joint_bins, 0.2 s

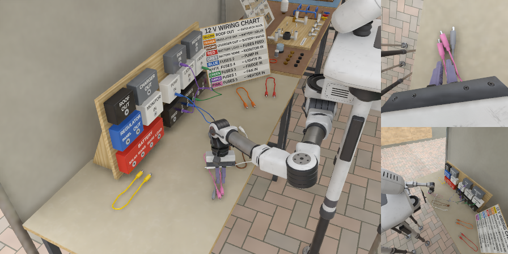R joints -98 91 98 126 102 96 33, 528 274 33, -13 23 -97, 88 48 0, 10. Torso joints 665. Base. Camera 145 1166 1051, 39 -69 -61, -88 -46 -4

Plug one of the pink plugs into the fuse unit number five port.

128 127 131 128 131 126 129 24 128 128 128 128
